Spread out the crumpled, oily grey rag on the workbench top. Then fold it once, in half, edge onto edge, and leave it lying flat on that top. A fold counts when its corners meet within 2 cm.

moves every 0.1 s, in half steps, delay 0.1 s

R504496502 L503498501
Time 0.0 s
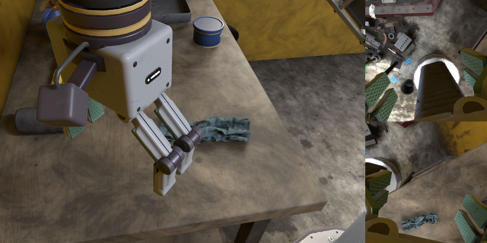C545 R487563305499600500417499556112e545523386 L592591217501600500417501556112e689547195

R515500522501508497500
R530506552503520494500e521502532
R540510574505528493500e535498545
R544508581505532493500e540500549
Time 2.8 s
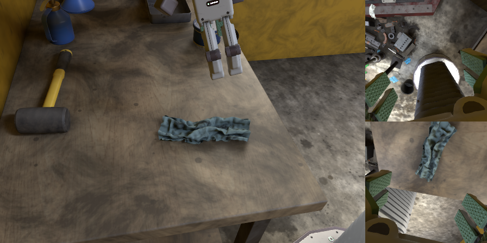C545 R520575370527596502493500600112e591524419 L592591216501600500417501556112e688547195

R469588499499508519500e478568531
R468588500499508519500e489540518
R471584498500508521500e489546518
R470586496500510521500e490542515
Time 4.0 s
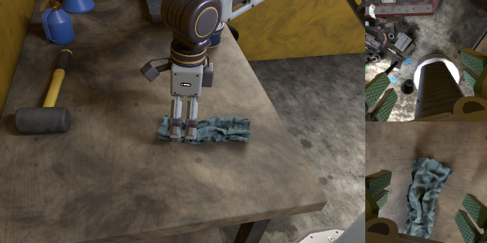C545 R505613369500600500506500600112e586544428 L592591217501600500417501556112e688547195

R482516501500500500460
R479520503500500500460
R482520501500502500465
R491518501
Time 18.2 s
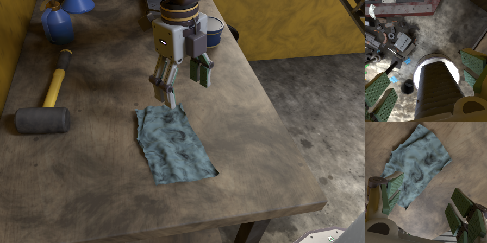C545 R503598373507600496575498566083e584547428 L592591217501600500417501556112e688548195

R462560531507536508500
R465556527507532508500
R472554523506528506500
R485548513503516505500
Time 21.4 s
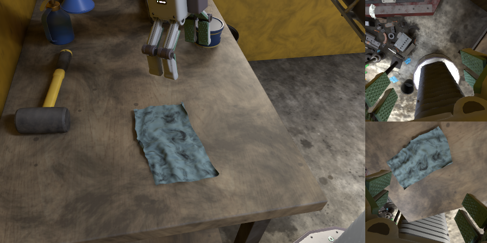C545 R503576370513599494546500589112e577546425 L592591217501600500417501556112e688547195

Re493486492
hold
hold
hold
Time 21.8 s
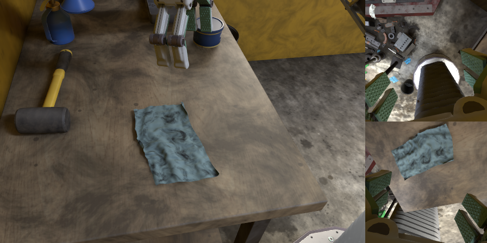C545 R505571368516598494537500593112e577541424 L592591216501600500417501556112e688547195

R504496500
hold
R504496500
hold
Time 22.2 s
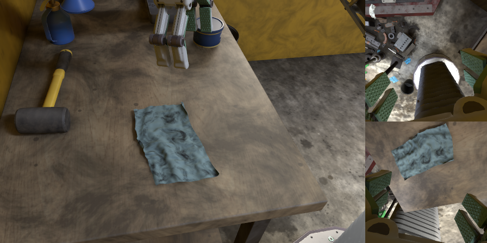C545 R505571368516598494537500593112e577541424 L592591217501600500417501556112e688547195

hold
R509524483499486503487
R514550464500470507474
R514560455499466510500
R514560455499466510473
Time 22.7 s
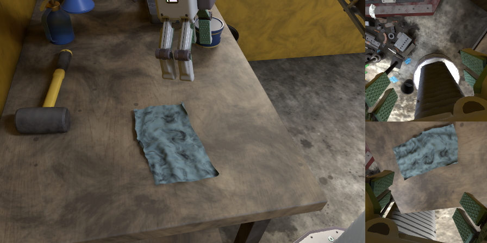C545 R506576365515599495527501596100e577543424 L592591217501600500417501556112e688547195

R515558457500466507500
R515560457500464507482
R515558457498466508500
R516560456498466508482
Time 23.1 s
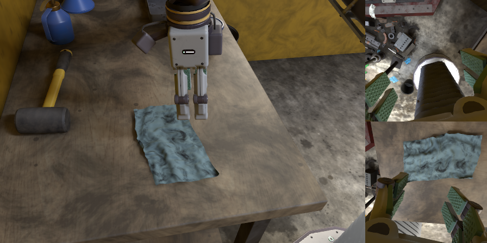C545 R508590355510600499501501600065e574547425 L592591217501600500417501556112e688547195

R516558459501466509500
R515560457501464509482
R515560457498466508500
R512554461498470508500
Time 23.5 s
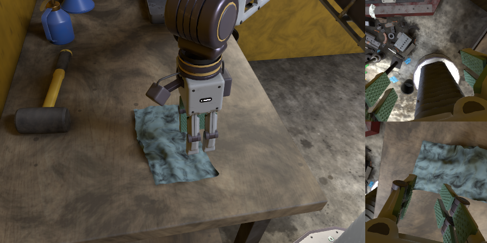C545 R511604345504600501475500597038e571549424 L592591217501600500417501556112e688547195

R509532476499480505500
hold
R503496501
hold
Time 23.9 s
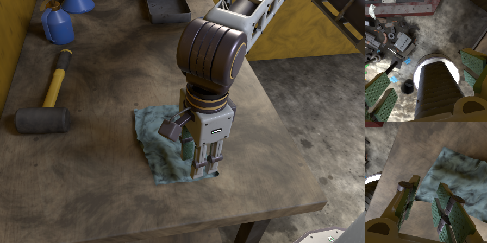C545 R512612340500600500461500592033e568550423 L592591216501600500417501556112e688547195

hold
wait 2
R501498502
Re492510498
hold
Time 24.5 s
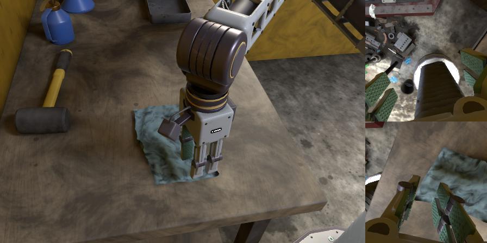C545 R512612340500600500461500592033e568550423 L592591217501600500417501556112e688547195

hold
hold
R495506496500512500500
R487518489500524500500
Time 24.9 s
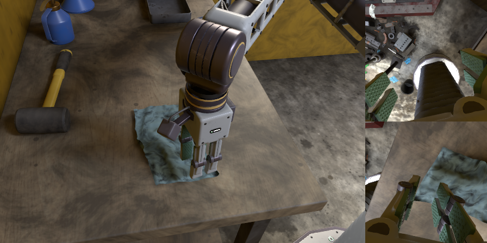C545 R512612340500600500461500592033e568551423 L592591217501600500417501556112e688547195

R486528487500526500500
R490530490500520500500
R495528496501512502500
R502526499
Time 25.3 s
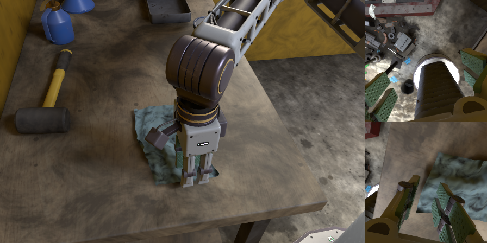C545 R508618338501600500477500597033e564551421 L592591216501600500417501556112e688547195

R504514500
R503502501498500501492
R502498503
R501498509500500500485
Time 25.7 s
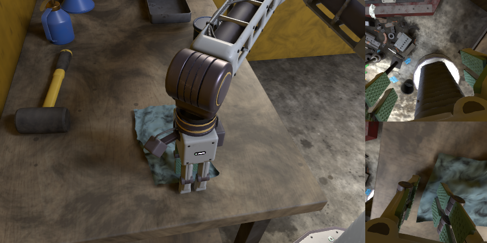C545 R508622337500600500479500598033e563551420 L592591217501600500417501556112e688547195

R501498509
R501498509500500500490
R501498509
R501498509500500500495
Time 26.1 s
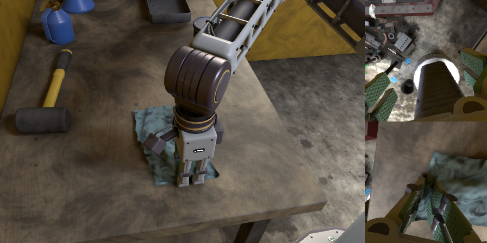C545 R508622339500600500479500598010e564551421 L592591217501600500417501556112e688547195

R501500509
R501500509
hold
hold
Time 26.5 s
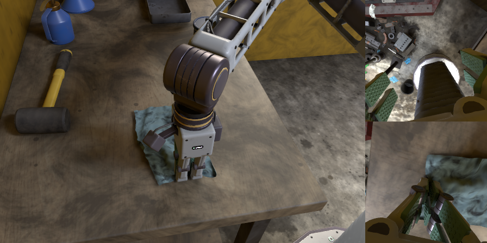C545 R507622341500600500479500598006e565550421 L592591217501600500417501556112e688547195

R504500502500500500490
hold
R502496503
R500480507
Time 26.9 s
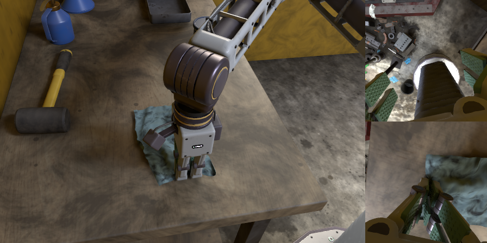C545 R507622341500600500479500598005e566550422 L592591217501600500417501556112e688547195

R497460515497500499500
R493448527490500499500
R489444541486498496500
R484444548484498496500e534514520
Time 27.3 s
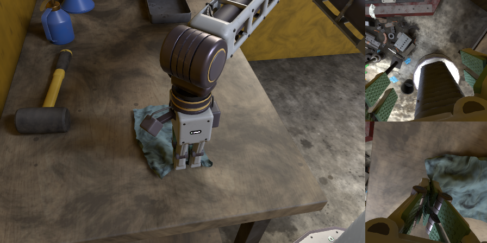C545 R506616344501600497479503598003e570550423 L592591217501600500417501556112e688547195

R482446552482500497500
R483458554476500495500
R482468557473498493500
R482480557471498494500
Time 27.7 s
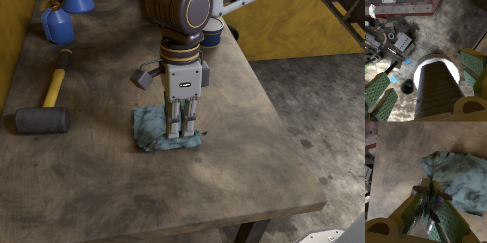C545 R502605355504598482478518596003e579553428 L592591217501600500417501556112e688548195

R484490553472498495500
R493496532482498497500
hold
R502496499
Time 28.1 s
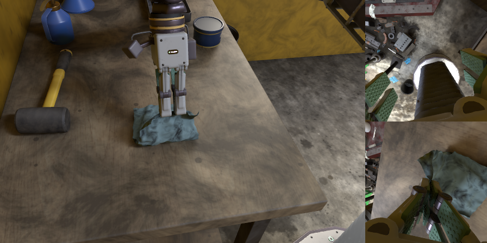C545 R499603366508593464478537590002e584558431 L592591217501600500417501556112e688548195

hold
hold
R496506525485504497500
R489516550471506494500
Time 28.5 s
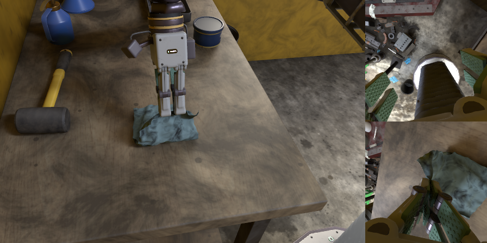C545 R499603365509593464478537590002e583558431 L592591216501600500417501556112e688548195

R485522559466506492500
R485524555469506495500
R487524546476504495500
R490524538482502497500
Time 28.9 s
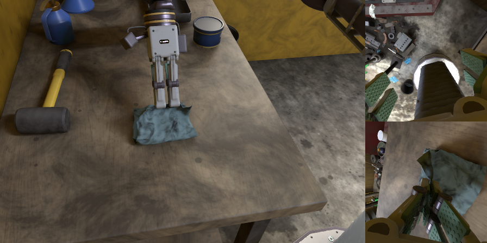C545 R495608377511582443484558580002e587566432 L592591217501600500417501556112e688548195

R490526535482502497500
R490526535482502497500
R491526537482500497500
R493524532485500497500
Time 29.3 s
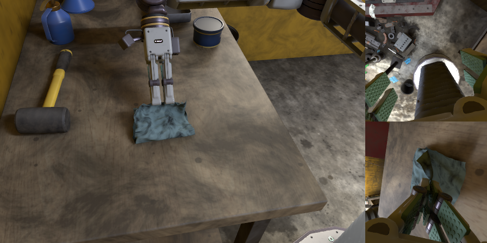C545 R493615385513572432487569571002e585572432 L592591216501600500417501556112e689548195

R497514518
R501502506
R503496501
hold
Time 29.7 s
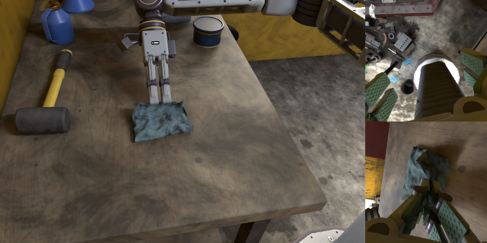C545 R491619389514567427488574566002e584575432 L592591217501600500417501556112e689548195

R503496501498500501515
hold
hold
hold
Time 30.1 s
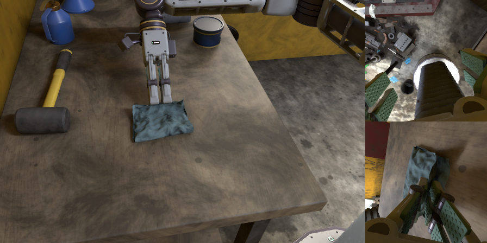C545 R491619389513567427487574566015e584575432 L592591217501600500417501556112e688548195

R502494503502500499500
R497482518508500502500
R493468532516500504520
R502458524525500504500
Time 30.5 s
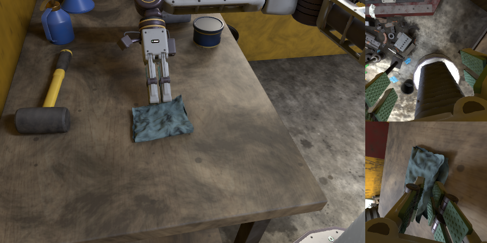C545 R491617391513569429487573568018e584574432 L592591217501600500417501556112e689548195

R514452508531500505540
R527448494534500506530
R532446484532500507537
R535446480532500507500
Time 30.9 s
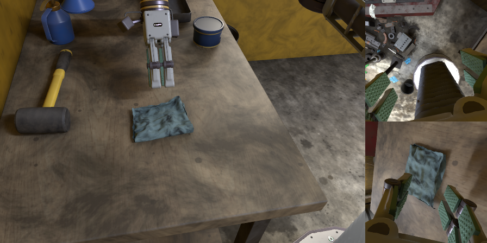C545 R493608393510583445485556582062e587565432 L592591217501600500417501556112e689548195

R535448480531500505540e520462498
R534448478531500505527
R530452480528500505500
R521468488517498502500
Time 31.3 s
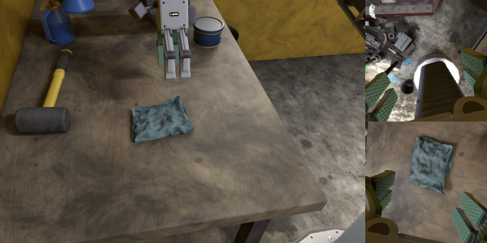C545 R500597389505594467483534593110e593555432 L592591217501600500417501556112e688548195

hold
R503498501500500500500
hold
hold
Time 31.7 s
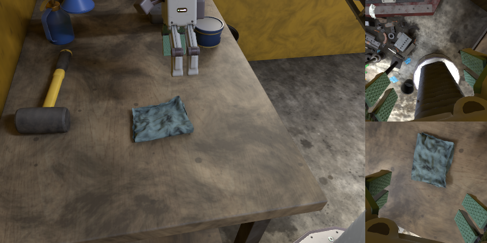C545 R502593387505597475483526595112e594552432 L592591217501600500417501556112e688548195

hold
hold
R504496500
hold
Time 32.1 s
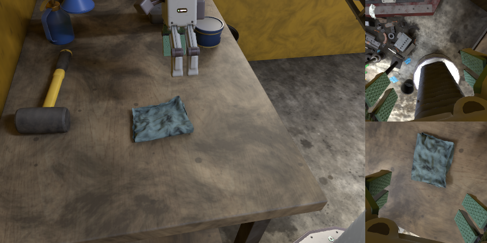C545 R502593387505597474483526595112e594552432 L592591216501600500417501556112e688548195

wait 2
R497512511489496497460
R491528521475492493460
R485536527470490492460
R485536527470490492460
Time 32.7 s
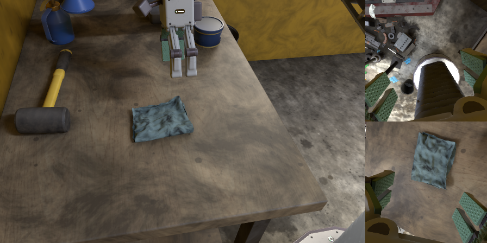C545 R501597389508594466481535592098e593556432 L592591216501600500417501556112e688548195

R488536523470490492460
R488534523470492492460
R489534525473490493500
R487534526473490493500
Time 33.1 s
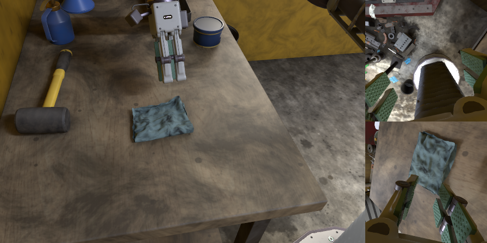C545 R497605394517583446477556580029e588564433 L592591217501600500417501556112e688548195

R487534526472492491500
R488532523473492493500
R495518515485494497500
hold
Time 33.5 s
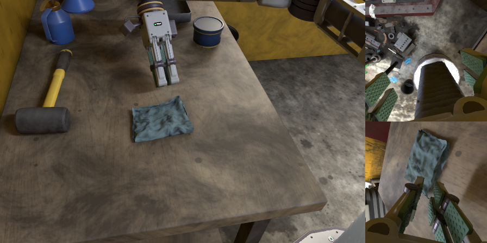C545 R494613400526568432476573564020e580572431 L592591217501600500417501556112e689548195

hold
hold
R507508492
R512518484
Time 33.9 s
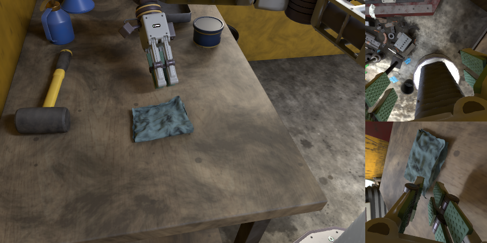C545 R494614400527567431475574562020e579573430 L592591216501600500417501556112e689548195

R514520480
R514514480
R512506481
R511500482
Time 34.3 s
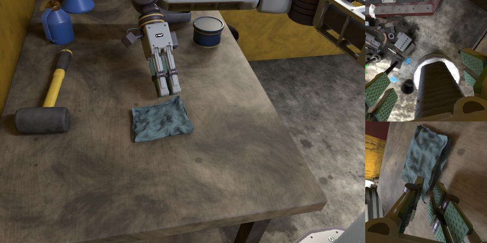C545 R496618396527567431475574562020e581574431 L592591217501600500417501556112e688548195

R508498482
R507498484499500498493
R507500492
R503504501500500500491
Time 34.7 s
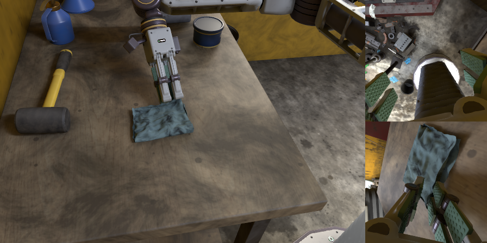C545 R497619392527567431476574562017e582574432 L592591217501600500417501556112e689548195

R501504506
R501504506500500500494
R502502503
hold
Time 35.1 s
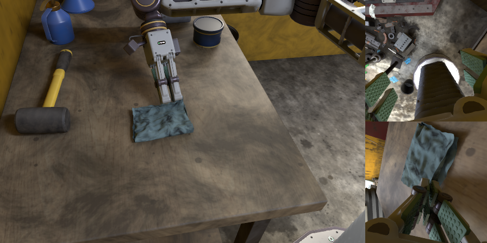C545 R497621393527567431476574562002e582574432 L592591217501600500417501556112e688548195

hold
R502494499
R504480495
R507466489501500502500
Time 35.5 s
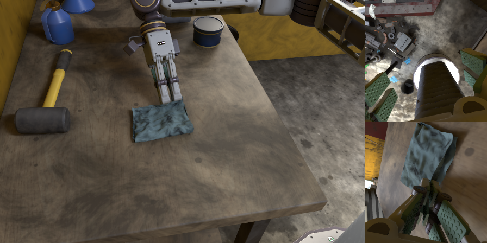C545 R497620393527567431476574562002e582574432 L592591217501600500417501556112e689548195

R511464482505502504500
R513466474509504504500
R514470469514504504500
R514474469515504505500
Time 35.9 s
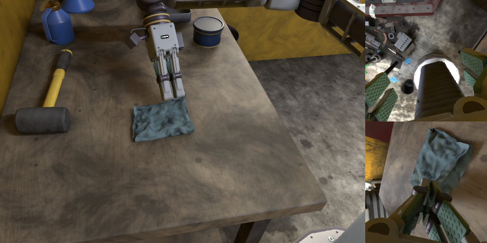C545 R499614388524571434476570567002e585572432 L592591217501600500417501556112e689548195

R510482481509504504500
hold
hold
hold
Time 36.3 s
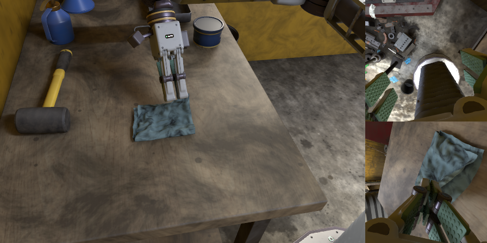C545 R500611385521575438476566571002e588569433 L592591217501600500417501556112e688548195

hold
hold
R506480490506500503500
R509464479515500505500
R512460468517500506500
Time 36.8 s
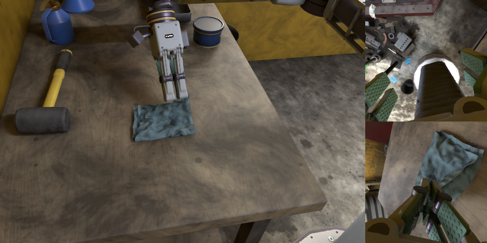C545 R500610384521576439475565572002e588568433 L592591217501600500417501556112e689548195

R514466464517500506500
R517474461515500505500
R517482461513500506500
R511488475
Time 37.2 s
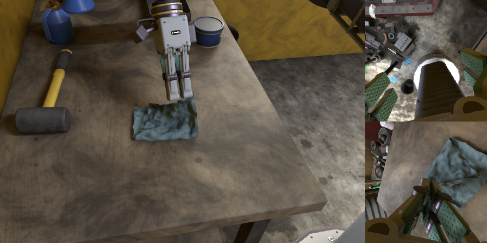C545 R503603376517585450473553580002e589563433 L592591216501600500417501556112e688548195

R507494492503500501500
hold
hold
hold
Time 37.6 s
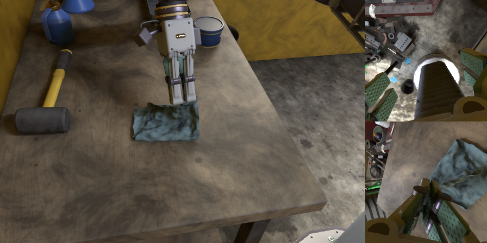C545 R504602373516587453472550582002e589561433 L592591217501600500417501556112e688548195

R503496501
hold
hold
hold
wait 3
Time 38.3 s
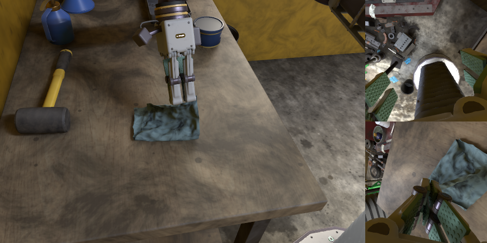C545 R504602373516587453472550582002e589561433 L592591217501600500417501556112e688548195

hold
hold
hold
hold
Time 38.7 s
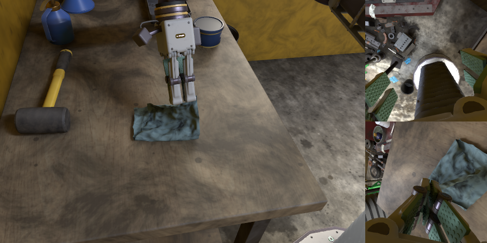C545 R504602373516587453472550582002e589561433 L592591217501600500417501556112e688548195

hold
hold
hold
hold
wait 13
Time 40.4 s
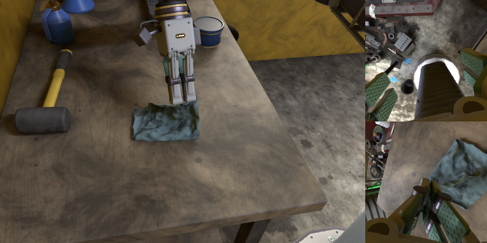C545 R504602373516587453472550582002e589561433 L592591217501600500417501556112e688548195

hold
hold
hold
hold
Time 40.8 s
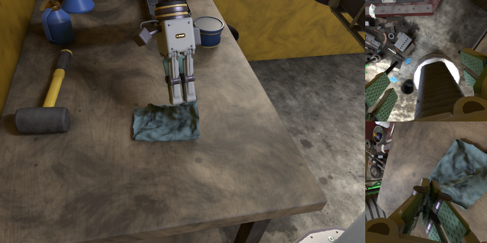C545 R504602373516587453472550582002e589561433 L592591217501600500417501556112e688548195

hold
hold
hold
hold
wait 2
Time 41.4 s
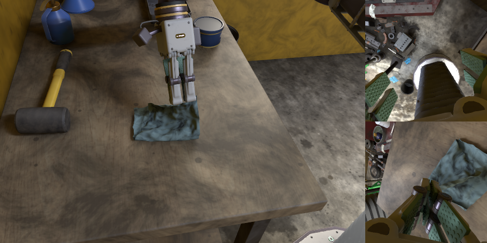C545 R504602373516587453472550582002e589561433 L592591217501600500417501556112e688548195

hold
hold
hold
R496510516492500498500
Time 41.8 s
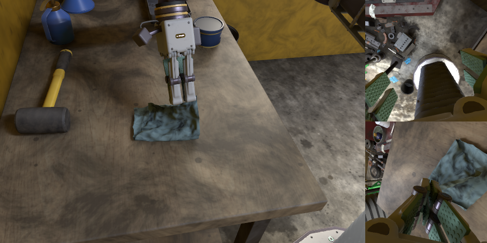C545 R504602373516587453472550582002e589561433 L592591217501600500417501556112e688548195

R489524534481502495500
R488530539478502494500
R490528538483502494500
R491524533485502495500
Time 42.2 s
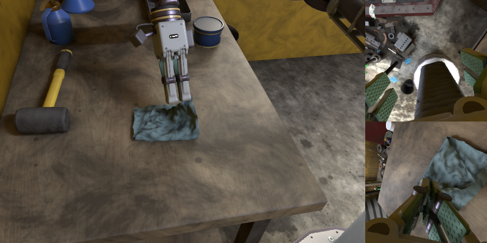C545 R501608379519579442475561575002e589565433 L592591217501600500417501556112e688548195

R494522529488502495500
R494520526492502498500
R494520526492502498500
R493518525492500498500
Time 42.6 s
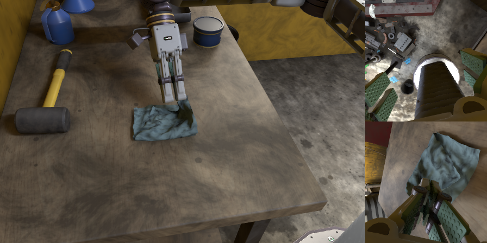C545 R499613386520573435478568570002e588569433 L592591216501600500417501556112e689548195

R493520525492500498500
R493520525492502498500
R496518525492502498500
R497510515495500499500
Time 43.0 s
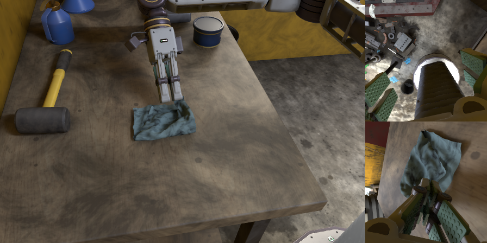C545 R497618391521568430480573565002e585572432 L592591217501600500417501556112e688548195

hold
hold
R504496500
hold
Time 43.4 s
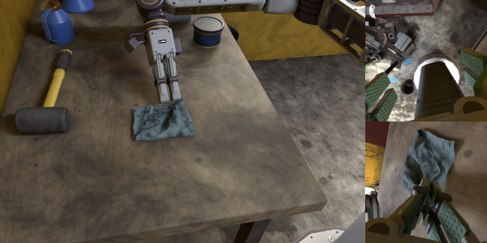C545 R497619392522567429480574564002e584574432 L592591217501600500417501556112e689548195

hold
R503496501
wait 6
R503494501500500500516
R502492503500500500517
